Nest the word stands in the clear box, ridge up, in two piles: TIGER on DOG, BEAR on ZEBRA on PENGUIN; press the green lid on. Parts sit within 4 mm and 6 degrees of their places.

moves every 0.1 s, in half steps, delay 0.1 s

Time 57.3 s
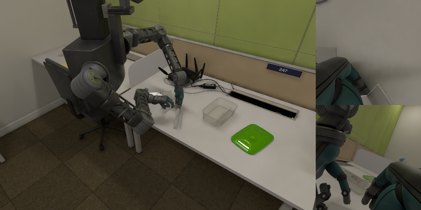C539 R509719521557581509580447470048t515498625i521561626m504561625r491533567e469674435 L527729528485567427487425435021t515478624i515428626m507456574r490460566e494624610

L496456480
L498448486
L497448490
L499452490500502500500
L498470494
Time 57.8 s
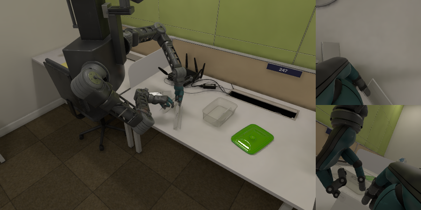C539 R509719521557581509580447470048t515498625i521561626m504561625r491533567e469674435 L526718525485567427486426434022t515478624i515428626m507456574r490460566e493620612

hold
Li500500499
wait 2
R513502486502500499500e495506483 L500500500
R526504468e489512462
R543510446502498499500e480518439
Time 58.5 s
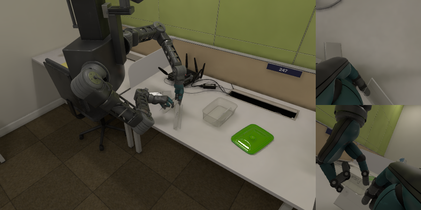C539 R511719519557581510579447470048t515498625i521561626m504561625r491533567e468676432 L526716524485567427486426435022t515479624i515428625m507456574r490460566e492620612

R549514440e486510435 Li501500500
R550528450
R546536472 Li500500501
R537540490 Li500501501
R526532497
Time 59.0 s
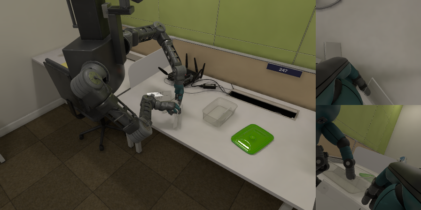C539 R522725509558581510580447470048t515498625i521561626m504561625r491533567e467677423 L526716524485567427486426435022t515479624i515427625m507456574r490460566e492619612

R515518500
hold
R500500500
Li499501499
hold
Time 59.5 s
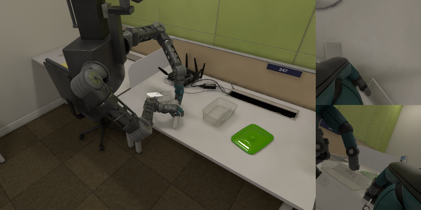C539 R525728508558581511580447470048t515498625i521561626m504561625r491533567e466677424 L526716524485567427486426435022t515479624i516428626m507456574r490460566e492619612

Rt500505499i500493499m500492499
hold
Ri500492499 Li500499500
Rt500503500m500495498
Rt500504500i499493498m500493497
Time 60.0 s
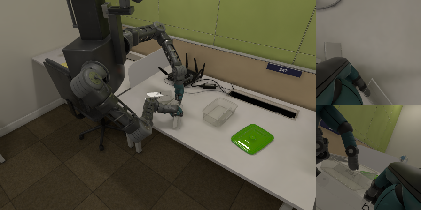C539 R525728508558581511580447470038t515501624i522555625m504555625r491533567e466677424 L526716524485567427486426435022t515479624i515428625m507456574r490460566e492619612

Rt499506501i498492497m500492496
Rt499507501i498491496m500491495
Rt498507501i499492496m501491495
Rt498509502i500494497m501492495
hold
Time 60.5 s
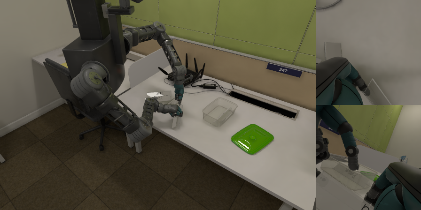C539 R525728508558581511580447470037t515499624i520551624m504551623r491533567e466677424 L526716524485567427486426435022t515479624i515427625m507456574r490460566e492619612

Li500501501
hold
hold
L506504519
L510508541
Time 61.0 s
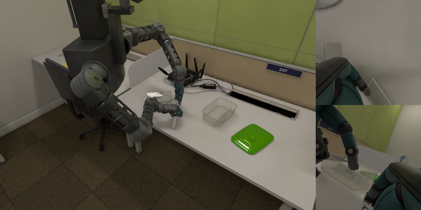C539 R525728508558581511580447470039t515497625i520551624m504550623r491533567e466677424 L526716525485567427486426435022t515479624i515427626m507456574r490460566e492619612

L514500569
L514484585i500500499
L518460591
R501496502 L515440581
R501474504490498501500 L510412551
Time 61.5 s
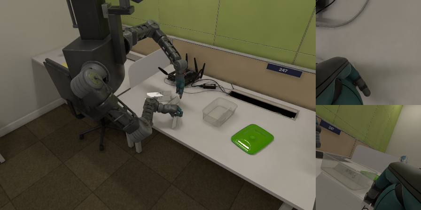C539 R525728508558581511580447470039t514497625i520551624m504550623r491533567e466677424 L530710545485567427486426434022t515479624i515428625m507456574r490460566e478616621

R502446506480498504500e524482504 L504392522498500501500
R502418508473498506500e534474509 L502378501
R502402508468498505500e539468512 L501376498
R502386508473498506500e539466512 L499376498
R500374506482500503500e525478507 L499378498
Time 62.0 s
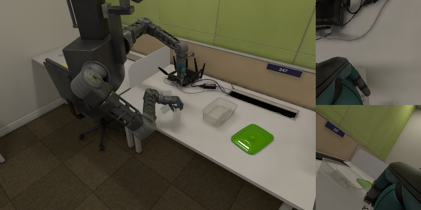C539 R525708509554584494582445484039t514497625i520551624m504550623r491533567e474671425 L531681548485567427486426434022t515479624i515428625m507456574r490460566e467612626

R501368502492500502500e506496507 L501384498
R498366501e487512512 L499396496
R500366500e497502518 L499418498
R500368500499502498500e517482524 L500440500
R502372499e532468526 L502468499
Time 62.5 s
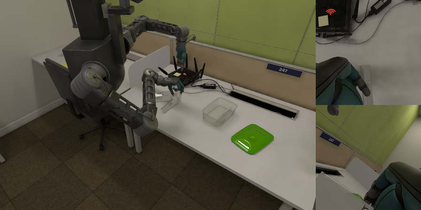C539 R525675510553584491583446486039t514497625i520551624m504550623r491533567e476669428 L531658548485567427486426434022t515479624i515428625m507456574r490460566e466610626

R502380499e542454523
R500404500e544446516
R500432500e535454513
R500466500
R498488501
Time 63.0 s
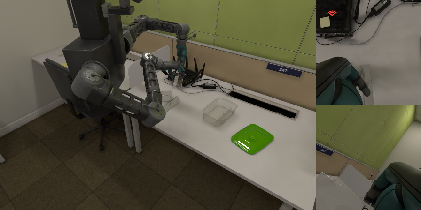C539 R525654509554584491582445485039t514497625i520551624m504550623r491533567e483660432 L531656547485567427486426434022t515479624i515428625m507456574r490460566e466610626

hold
hold
hold
B500500502
B500500507
B500500515
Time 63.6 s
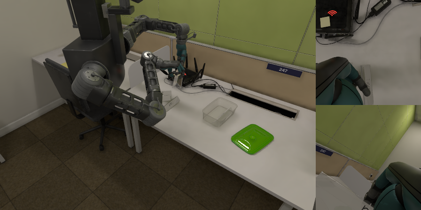C539 R525654510554584491583445486039t514497625i520551624m504550623r491533567e484659433 L531656548485567427487426434022t515479624i515428625m507456574r490460566e465610627

B500500524
B500500533
B500500541
B500500549
B500500556
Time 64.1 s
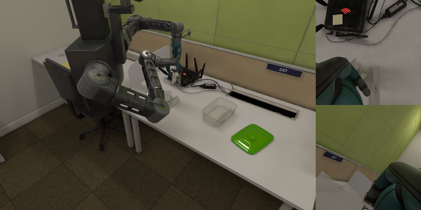C539 R522654522555584498584445496039t514497625i520551624m504550623r491533567e491659441 L523656561494567426494426433022t515479624i515428625m507456574r490460566e448610631

B500500562
B500500568
B500500574
B500501579
B500501583
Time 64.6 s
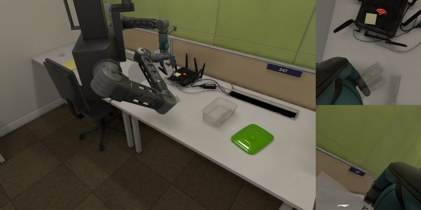C539 R511654546554584511582445516039t514497625i520551624m504550623r491533567e500659459 L503656583512567427511426434022t515479624i515428625m507456574r490460566e414610634

B501500586
L500500500 B500499588
B500500589
B500500590
B500500591
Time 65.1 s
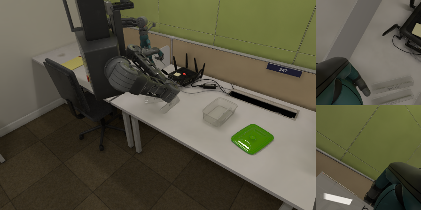C539 R492654568549584525575445538039t514497625i520551624m504550623r491533567e505659479 L474656602532567433528426439022t515479624i515428625m507456574r490460566e379610628

B500500590
B500500588
B500500585
B500500582
B500500578
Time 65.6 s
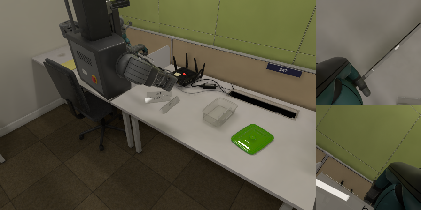C539 R462654587538584539558445560039t514497625i520551624m504550623r491533567e503659510 L434656614552567447547426452022t515479624i515428625m507456574r490460566e332610604

B500500573
B500500568
B500500561
B500500554
B500500547
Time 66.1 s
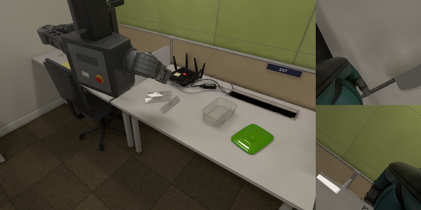C539 R439654594528584547543445572039t514497625i520551624m504550623r491533567e496659528 L405656613563567460556426464022t515479624i515428625m507456574r490460566e309610581

B500500540
B500500531
B499500522
B500500514
hold
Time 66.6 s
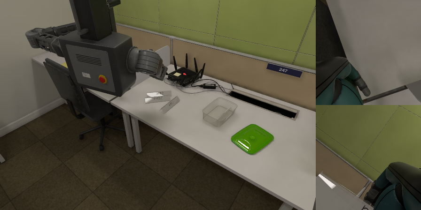C539 R428654595523584550535445576039t514497625i520551624m504550623r491533567e492659536 L393656611566567467560426470022t515479624i515428625m507456574r490460566e300610569

hold
hold
R500500500
hold
hold
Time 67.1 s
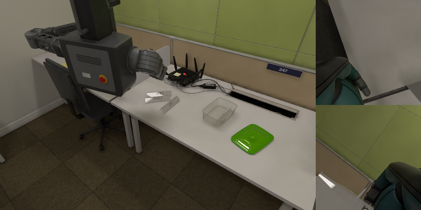C539 R428654596523584550535445576039t514497625i520551624m504550623r491533567e492659536 L393656611566567467560426470022t515479624i515428625m507456574r490460566e300610569

hold
R500502500 L500502500
R500510500e500510500 L500510500e500510500
R500526500e500526500 L500526500e500528500
R500544500e500542500 L500544500e500542500
R500554500e501550498 L499556498e500548500
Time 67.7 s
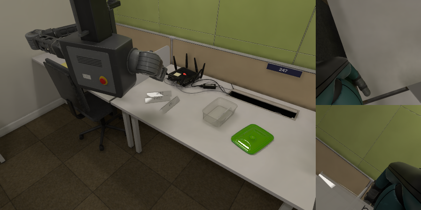C539 R428659596523584550535445576039t514497625i520551624m504550623r491533567e492664536 L393661611566567467560426470022t515479624i515428625m507456574r490460566e300615569

R500554500e501550498 L500554500e500546500
R500550500e501548498 L500550500e500546500
R500546500e500546500 L500544500e500544500
R500540500e501544502 L500540500e500544500
R500528500e497536505 L500528500e500540500
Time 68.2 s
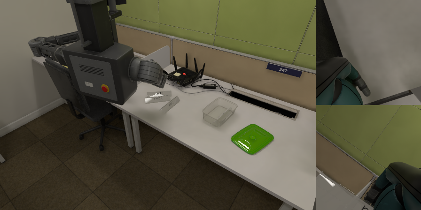C539 R428671596523584550535445576039t514497625i520551624m504550623r491533567e492676535 L393674611566567467560426470022t515479624i515428625m507456574r490460566e300626568

hold
R500500500
hold
hold
hold
hold
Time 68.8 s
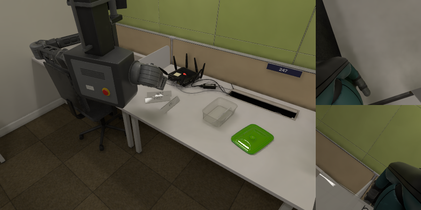C539 R428672596523584550535445576039t514497625i520551624m504550623r491533567e492678536 L393675611566567467560426470022t515479624i515428625m507456574r490460566e300629569

Re490516488
Re480536474
Re471548465
Re466548460
Re465546458
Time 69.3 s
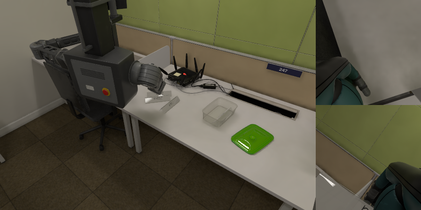C539 R428672596523584549535446576039t514497625i520551624m504550623r491533567e489684532 L393675611566567467560426470022t515479624i515428625m507456574r490460566e300629569

Re463544457
R507498502502500501500e478532467
R528486511505498505500e523504493
R556472521511498509500e573478516
R584458530516496514500e607468517
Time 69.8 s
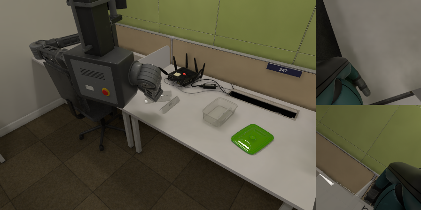C539 R431671597520583552536445575039t514497625i520551624m504550623r491533567e484692524 L392675611566567467560426470022t515479624i515428625m507456574r490460566e300629569

R603454533519494515500e613478495 L509496495501498504500
R616456527521494515500e613492468 L523484479505490511500
R623462521522494510500 L547468460512482519500
R629470513522492504500 L572452440517474530500
R633478508521492500500 L589446427519468536500
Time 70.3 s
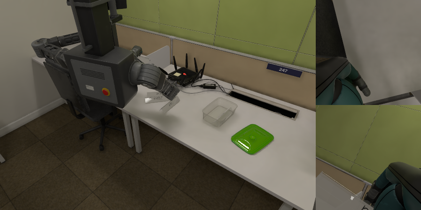C539 R461660605508574567539436566039t514497625i520551624m504550623r491533567e516688517 L400670605561577479572436472022t515479624i515428625m507456574r490460566e305625576

R634486497520492496500e617482400 L600446419516462535500
R634494489517490493500e616470388 L605452416513460530500
R631502479514488490500e609460371 L606462413509460524500
R631510471513488488500e597448360 L608474413505460517500
R627518464511486487500e586430351 L608488413501460510500
